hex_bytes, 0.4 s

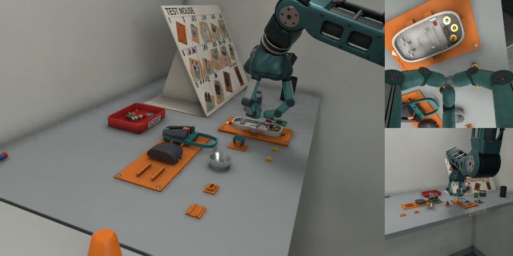R 169 246 700, 0 100 -1, 27 -1 -96, 13, tips 0 -15 136, 12 7 137, -13 7 137. Base. Camera 307, 3 38 93, 100 -8 0

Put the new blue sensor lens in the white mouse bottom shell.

88066486C8007F0926FFF800800800800800800800800800800800800
